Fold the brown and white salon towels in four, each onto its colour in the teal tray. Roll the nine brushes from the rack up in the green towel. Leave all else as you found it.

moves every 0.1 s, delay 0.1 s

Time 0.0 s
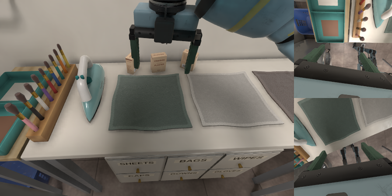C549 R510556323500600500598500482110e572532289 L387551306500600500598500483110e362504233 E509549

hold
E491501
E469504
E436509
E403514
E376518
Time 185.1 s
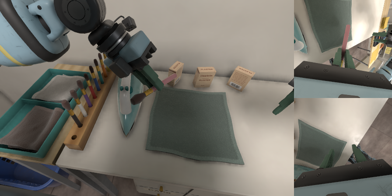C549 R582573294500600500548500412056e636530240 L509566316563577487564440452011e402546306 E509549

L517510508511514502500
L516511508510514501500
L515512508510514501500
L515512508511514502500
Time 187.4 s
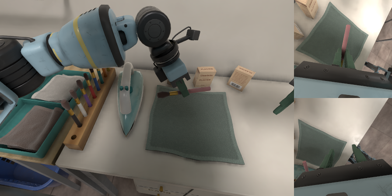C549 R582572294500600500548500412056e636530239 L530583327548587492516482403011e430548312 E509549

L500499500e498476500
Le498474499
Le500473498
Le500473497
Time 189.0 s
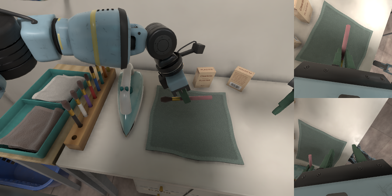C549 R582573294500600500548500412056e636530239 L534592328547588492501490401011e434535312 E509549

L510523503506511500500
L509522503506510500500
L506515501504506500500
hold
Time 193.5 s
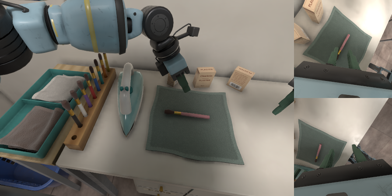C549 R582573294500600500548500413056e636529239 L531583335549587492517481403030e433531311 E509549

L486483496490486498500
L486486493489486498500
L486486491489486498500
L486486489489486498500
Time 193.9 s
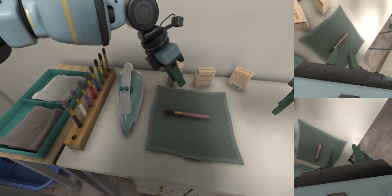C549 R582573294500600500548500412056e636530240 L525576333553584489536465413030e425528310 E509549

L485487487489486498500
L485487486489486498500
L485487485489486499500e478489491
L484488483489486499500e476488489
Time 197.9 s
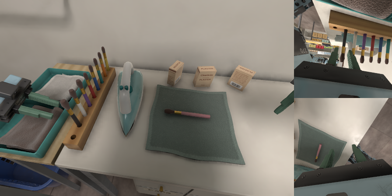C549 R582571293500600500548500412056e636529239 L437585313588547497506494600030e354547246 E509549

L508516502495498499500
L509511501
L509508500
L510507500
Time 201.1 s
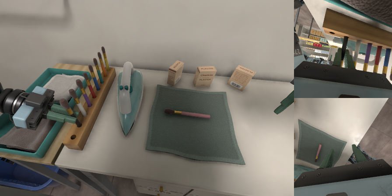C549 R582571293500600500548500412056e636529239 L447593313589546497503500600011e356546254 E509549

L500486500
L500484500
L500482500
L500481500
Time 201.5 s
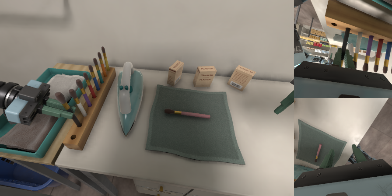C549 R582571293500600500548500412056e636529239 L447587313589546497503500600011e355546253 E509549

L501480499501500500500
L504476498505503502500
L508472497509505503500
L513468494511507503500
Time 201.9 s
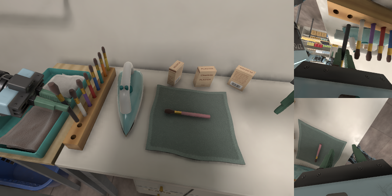C549 R582571293500600500548500412056e636529239 L449577312588548497506495600011e355545252 E509549

L517467492512507503500
L519472493512507503500e503488509
L520479494511507503500
L519487496512509502500
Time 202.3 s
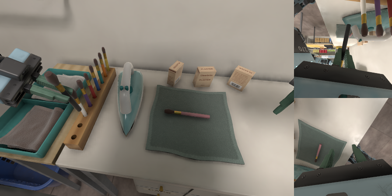C549 R582572294500600500548500412056e636530240 L456565310585553497517478596011e356543255 E509549

L518495497513510502500
L518497497513511502500
L518497498514512502500e509490517
L518497499514512502500e509488517
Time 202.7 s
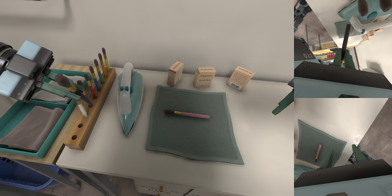C549 R582573294500600500548500413056e636530240 L464563308582556495532461586011e359539262 E509549

L519497499513511502500
L519498499513511502500
L519499500514512502500
L519499501514512502500
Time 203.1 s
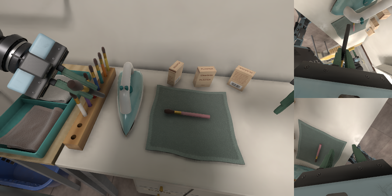C549 R582572294500600500548500412056e636529239 L472561307580560492547446570011e363534269 E509549

L520499501513511502500
L520499501513511502500
L519499501514512501500
L519500502514512502500
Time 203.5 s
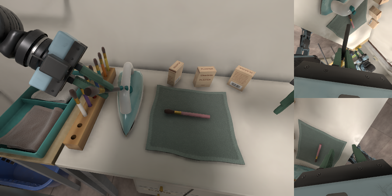C549 R582572294500600500548500412056e636529239 L481560308576564491560435548011e369530277 E509549

L519500502513511502500
L518500503513511502500
L518500503514511502500e517490515
L518500503514512502500e517489514
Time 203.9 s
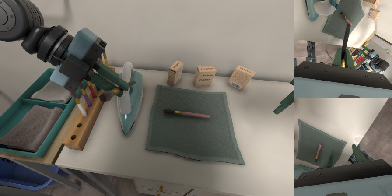C549 R582572294500600500548500412056e636530239 L489561309573568492568430523011e376527285 E509549

L518500503513512502500
L517502504512512502500
L517501504511513502500
L516502505511514501500
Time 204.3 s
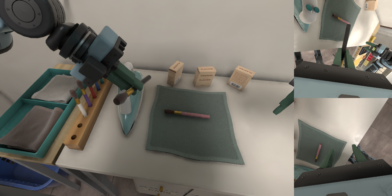C549 R582572294500600500548500412056e636530239 L497561310569572492571430496011e384524291 E509549

L517504506511515501500
L517505507511515502500
L517506507511514502500
L517507508511514502500e521499512
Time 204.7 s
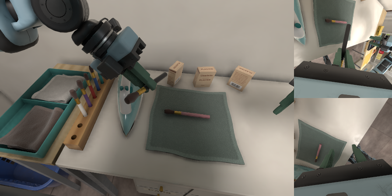C549 R582572294500600500548500412056e636530239 L504563313565575489569435468011e393524298 E509549

L517508509511514502500e522500512
L517509510511514502500e523502512
L516510512511514501500e522504511
L516511513510514501500e521505510
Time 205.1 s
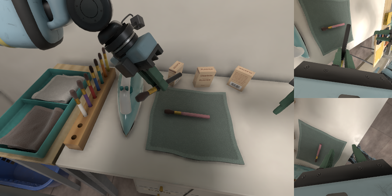C549 R582572294500600500548500412056e636530239 L512567317561578487561444444011e402525303 E509549

L516511513510514502500
L516512513511514502500
L517512514511514502500
L517514515511514502500
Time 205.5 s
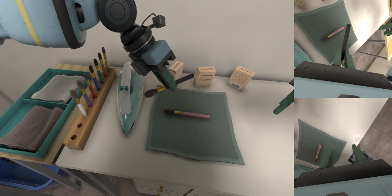C549 R582572294500600500548500412056e636530239 L519572322556582487548455424011e412527307 E509549

L517514515511514501500
L516514516511514501500
L516514517511514502500
L516515517511514502500
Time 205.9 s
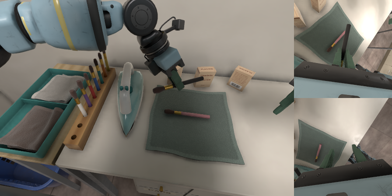C549 R582572294500600500548500412056e636530239 L526578329552585489530470410011e423531310 E509549

L515514516511513501500e523505503
L509508510507508501500
L503502504
hold
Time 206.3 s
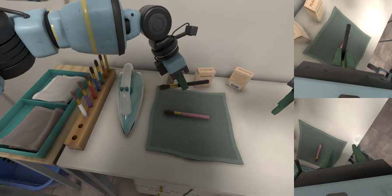C549 R582573294500600500548500413056e636530240 L531584335549587492516482403011e432534312 E509549

hold
L507511501502505500500
L513523503505509500500
L516529504506511500500
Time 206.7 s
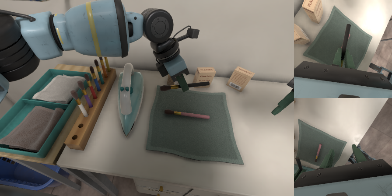C549 R582573294500600500548500412056e636530240 L533587335548587491511484402011e434536312 E509549

L514526504506511500500
L512524503506510500500
L510522503507510500500e513510499
L507521502507511500500e510509499
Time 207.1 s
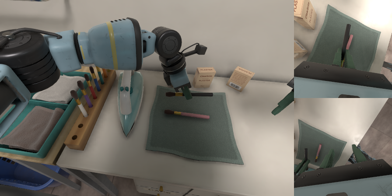C549 R582573294500600500548500412056e636530240 L539598337547588492495493400011e441543312 E509549

L504519501506510500500e506509500
L501519500503506500500e503510500
L500515501
L500513500
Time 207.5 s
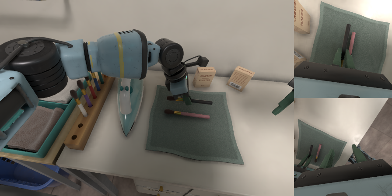C549 R582573294500600500548500412056e636530240 L540606337546588492483500401011e444547312 E509549

L500515499
L500513500
L500512500
L500511500
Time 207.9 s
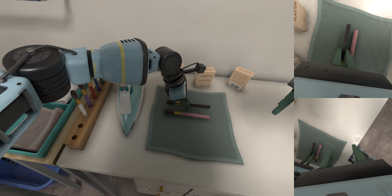C549 R582573294500600500548500412056e636530240 L540612337546588492484500401011e445551312 E509549

L500509500
L500505500
hold
hold
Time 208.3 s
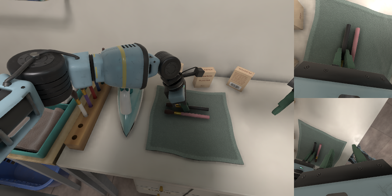C549 R582573294500600500548500412056e636530240 L540615337546589492484500401011e445553312 E509549

L500500500500500500514
hold
L500500500500500500506
hold
hold
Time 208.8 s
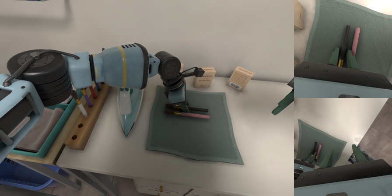C549 R582573294500600500548500412056e636530240 L540615337546589492484500401023e445553312 E509549

hold
hold
L500497500
L500493500500500500504
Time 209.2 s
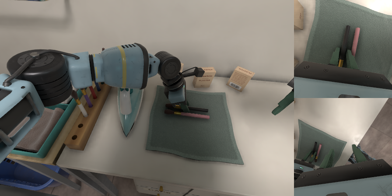C549 R582573294500600500548500412056e636530240 L540615337546589492484500401022e445553312 E509549

L500488500
L500483500500500500503
L500478501e499485501
L500478501
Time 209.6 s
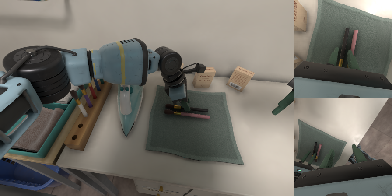C549 R582573294500600500548500412056e636530240 L540611337546588492484500401028e445551312 E509549

L500486500
hold
hold
hold
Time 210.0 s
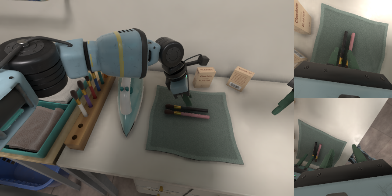C549 R582573294500600500548500412056e636530240 L540604337546588492484500401028e444547312 E509549

L499484495497494500500
L498468490493488500504
L498462488492486500500
L498467487492486500500e491477499
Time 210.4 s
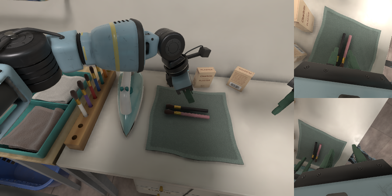C549 R582573294500600500548500413056e636530240 L540596335547588492495494400032e442543312 E509549

L498471488492486500500e491478498
L498475488491486500500e492483498
L497480488490486499500e490488499
L495483488490485498500
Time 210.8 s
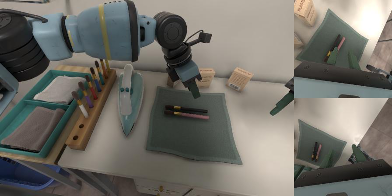C549 R582575295500600500548500413056e636530240 L539585330549587491517481403032e439536312 E509549

L492484487489485498503
L490482486489486498500
L486486486489486498496
L484486486489486498500
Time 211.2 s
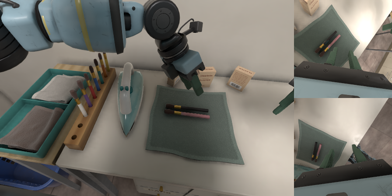C549 R582572294500600500548500412056e636530239 L535576323553584489537466413035e432530311 E509549

L483486486489486498500
L482486487489486498500
L479488487489486498500e473491493
L477489487489485499500
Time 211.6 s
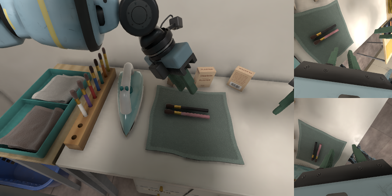C549 R582573294500600500548500412056e636530240 L527570318558580488553451430030e421527309 E509549

L476490488489485498500
L475493489489486498500
L475490490489486498500
L475491491489486499500
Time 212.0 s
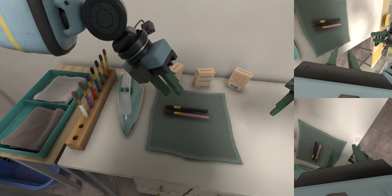C549 R582575294500600500548500413056e636530240 L516567313563577489564440452030e408526306 E509549

L474493492489486498500e471496484
L474494494489486498500
L474495496489485498500
L474495498489486498500
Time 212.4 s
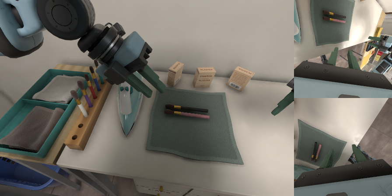C549 R582573294500600500548500413056e636530240 L505563310567573491570433478030e394524299 E509549

L474498500489486499500
L475499502489486499500
L475499503488486498500
L475499504487487498500
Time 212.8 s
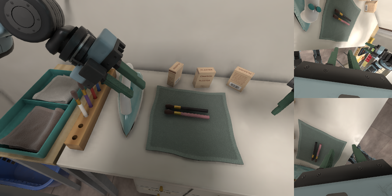C549 R582573294500600500548500412056e636530240 L494562310571570494571429505030e383526291 E509549

L473500505487488497500e480508481
L471500507486488497500
L470500507486488497500
L469501507487487498500
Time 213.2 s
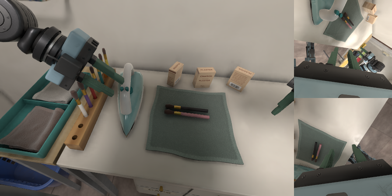C549 R582573294500600500548500412056e636530240 L482562313575566494564431533030e373530283 E509549

L469502508487487498500
L469503508486488497500
L468502507487488497500
L468502507487487498500
